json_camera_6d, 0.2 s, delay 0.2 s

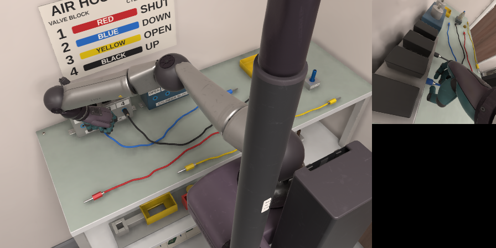R -286 16 1248, -11 58 80, 94 -20 28, 11, tips 18 28 107, 18 65 108, 6 43 74, -10 41 66, -21 39 60. Base. Camera 964, -3 -67 -74
{"arm": {"position": [-0.286, 0.016, 1.248], "rotation": [-0.328, -0.786, 0.524, 0.938, -0.205, 0.280], "gripper": 0.011, "thumb": [0.018, 0.028, 0.107], "index": [0.018, 0.065, 0.108], "middle": [0.006, 0.043, 0.074], "ring": [-0.010, 0.041, 0.066], "little": [-0.021, 0.039, 0.060]}, "base": [0.000, 0.000, 0.000]}

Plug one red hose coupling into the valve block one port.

{"arm": {"position": [-0.283, 0.018, 1.225], "rotation": [-0.438, -0.753, 0.491, 0.891, -0.289, 0.351], "gripper": 0.010, "thumb": [0.017, 0.029, 0.106], "index": [0.018, 0.065, 0.108], "middle": [0.006, 0.044, 0.074], "ring": [-0.010, 0.041, 0.066], "little": [-0.021, 0.039, 0.060]}, "base": [0.000, 0.000, 0.000]}
